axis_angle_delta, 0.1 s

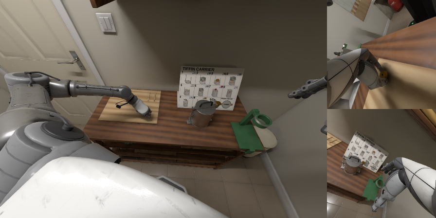R 463 -250 423, 0 0 -100, 97 25 0, 104, tips 9 -10 133, 25 112 135, 7 113 135, -11 113 131. L 479 330 28, 33 -9 -94, 26 97 0, 12, tips 15 -30 134, 16 -70 135, 7 -47 74, -11 -44 66. Base. Head 25 51. Camera 123 33 659, 57 27 -78, 43 -90 0

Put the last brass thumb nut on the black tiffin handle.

right position: 0.0 0.0 0.0; thumb: 0.0 0.0 0.0; index: 0.0 0.0 0.0; ring: 0.0 0.0 0.0
left position: 0.1 -0.3 1.3; gripper: 0.0; thumb: 0.0 -0.6 -0.2; index: 0.1 0.6 -0.2; middle: 0.0 0.0 -0.1; ring: 0.0 0.0 -0.2
base: 0.0 0.0 0.0
